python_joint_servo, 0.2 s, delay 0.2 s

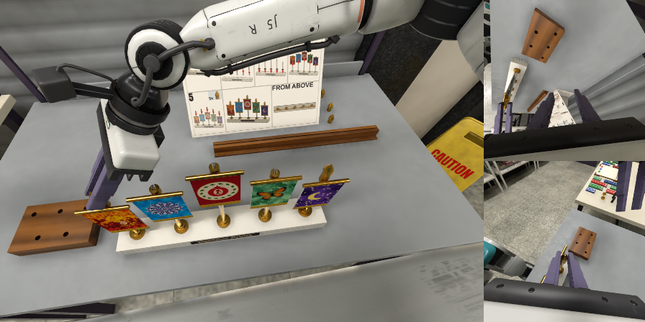R joints 103 7 -104 97 -59 39 -30, 341 192 221, -18 62 -76, 96 28 0, 17. L joints 84 93 -78 97 123 -68 -51, 461 411 263, 42 -53 -74, 78 62 0, 51. Torso joints 355. Base. Head -10 55. Camera 141 -13 553, 57 -10 -82, -17 -99 0
right.servo_j([1.801, 0.121, -1.815, 1.692, -1.024, 0.688, -0.529])
right.gripper.move(0.017)
left.servo_j([1.466, 1.618, -1.359, 1.699, 2.148, -1.184, -0.898])
left.gripper.move(0.051)
torso.move(0.355)
base.move(0.000, 0.000, 0.000)
head.move(-0.172, 0.960)

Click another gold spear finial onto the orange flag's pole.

right.servo_j([1.790, 0.115, -1.825, 1.689, -1.030, 0.685, -0.531])
right.gripper.move(0.001)
left.servo_j([1.466, 1.616, -1.359, 1.695, 2.148, -1.185, -0.899])
